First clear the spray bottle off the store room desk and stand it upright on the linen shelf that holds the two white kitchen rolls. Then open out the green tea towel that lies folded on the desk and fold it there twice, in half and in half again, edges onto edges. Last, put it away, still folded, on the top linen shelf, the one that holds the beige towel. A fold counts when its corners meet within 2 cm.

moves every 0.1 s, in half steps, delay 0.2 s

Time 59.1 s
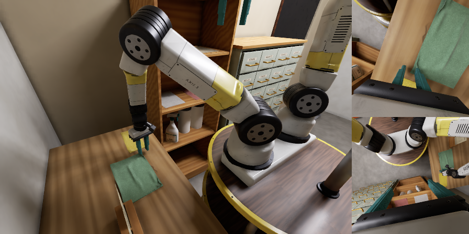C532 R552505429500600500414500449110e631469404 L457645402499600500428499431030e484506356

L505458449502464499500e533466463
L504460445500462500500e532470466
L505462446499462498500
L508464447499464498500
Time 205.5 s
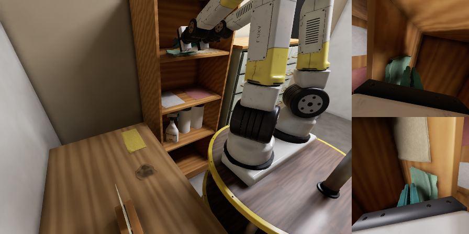C532 R514536520441543568524590463000e610472413 L495534507461543582479410537000e558472377

R494494522478510484500 L496494508478498487500
R497496522480510483500 L497494510478498487500
R496498518484508485500 L497494510480498490500
R500500513487506490500 L500496507487500492500
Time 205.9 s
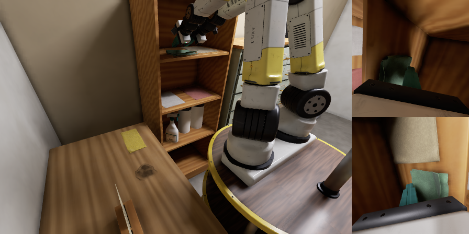C532 R513535525452561563532579448000e593476409 L494534509465560571469420552000e554473382

R501500504 L502498503494500495500
hold
hold
hold
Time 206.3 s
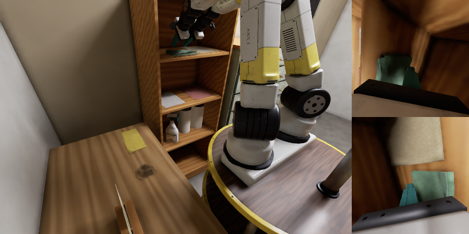C532 R512535527457567560534574442000e588479411 L494533511467566567466425557000e552474385

R502498499
hold
R503498500
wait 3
R510500507502504496500 L507496485500502500500
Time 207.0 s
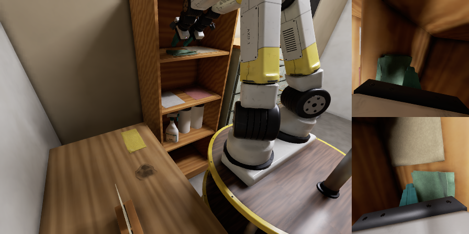C532 R512535527456567560534574442000e588479411 L494533511467566567466425557000e552474385

R520502517502508493500 L510492473500504497500
R525504524506512491500 L511492464502506496500
R533506531509514488500 L513494460504506495500
R533506531508516487500 L515494459504508495500
R530508527506516488500 L515492459502508496500
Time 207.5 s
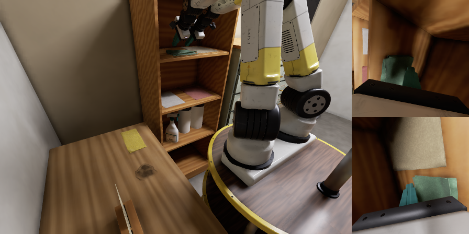C532 R517536532465567565534574442000e582481410 L496532505471566569466425557000e550472376

R517512517504510492500 L511494464502506496500
R508514507502504496500 L511494472501504494500
R501516502502502499500 L507496482500502497500
R499514498
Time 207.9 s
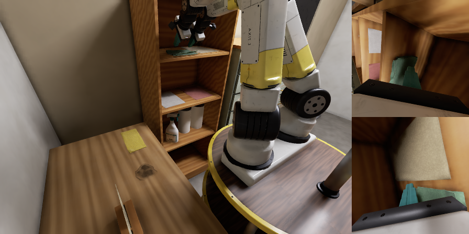C532 R521539538476567570534574442000e576485410 L498531497476565572467425557000e546471367

R498508497
L504498499
hold
hold
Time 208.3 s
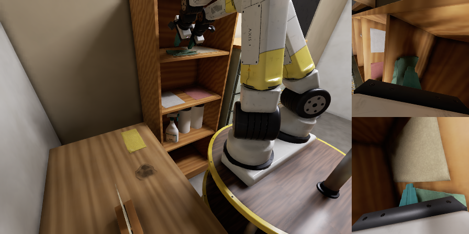C532 R521542538476566571534574442000e575486410 L498531496477566572466425557000e546471366

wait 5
R503502498
R503508498
R502510499
L503498498
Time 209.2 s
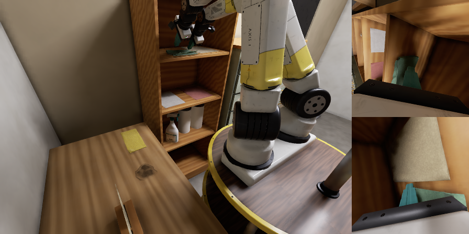C532 R521542538476566571534574442000e575486410 L498531496477566572466425557000e546471366

R503502498
R503502498
hold
hold
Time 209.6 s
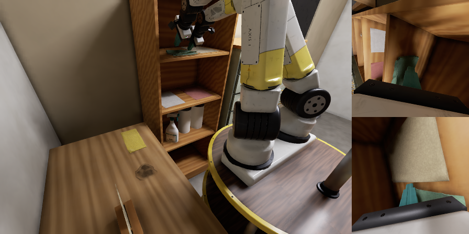C532 R521543538476566571534574442000e575486410 L499531496477566572466425557000e546471366

R502502499
R501502502
R500500503
R499500506
R499500506
R498500504
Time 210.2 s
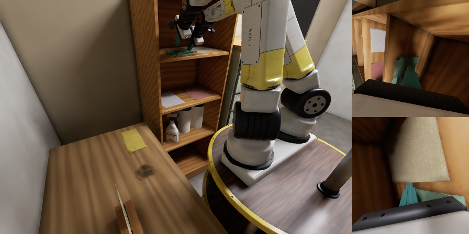C532 R520544538476566571534574442000e574486411 L499531496477566572466425557000e546471366

R498500504
R498500504
R500500503
hold
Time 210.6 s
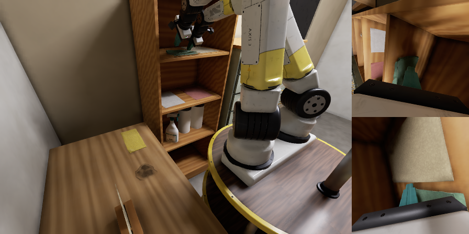C532 R520544540476566571534574442000e574487412 L499531496477566572466425557000e546471366

hold
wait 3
R503486500
R506474501500498500500
R514470495505488504500
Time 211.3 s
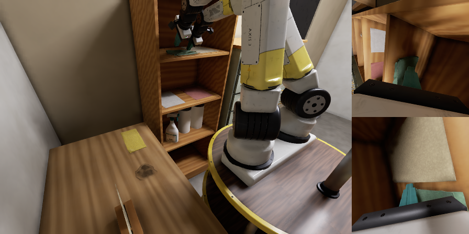C532 R519543540476567571534574442000e574487412 L498531496477566572466425557000e546471366

R523476483508478507500
R529484479508472507500
R528492477509470508500 L506498501
R527492475507468510500 L514502512500504497500
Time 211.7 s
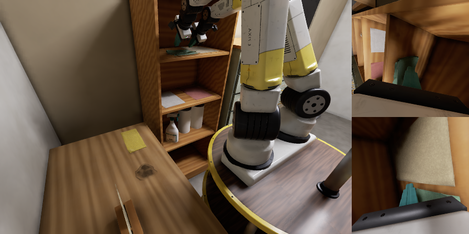C532 R523538538464562569539578451000e589479413 L499531496477566572466425557000e546470366

R525490474507468510500 L523504525502508493500
R521492475507474510500 L529506536504508492500
R518496477506478505500 L533506541504510492500
R515498479505480504500 L534506542504510492500
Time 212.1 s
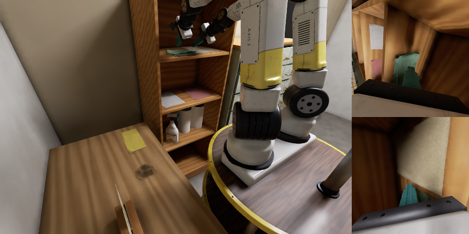C532 R528537533445555563543583465000e614473420 L503532501483565574466426558000e546471370

R510500480504484505500 L529506539503510490500
R507500482502488503500 L524502532501508492500
R505502484502490503500 L519502526502508493500
R505506486502492503500 L518502524502508493500
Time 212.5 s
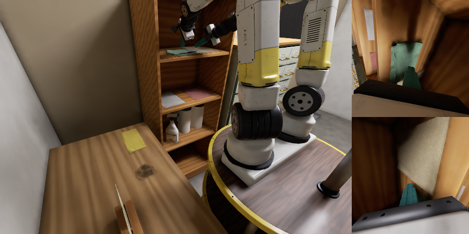C532 R531537529437551558545585473000e624473422 L509534511493565575465427559000e545473378

R506508488501492502500e522506516 L516502525502506493500
R505502486501492502500e529506519 L519502526502506493500
R507506485501492502500e534508522 L523504531501508492500
R504512485501492502500e539512529 L524500542500510487500e492520550
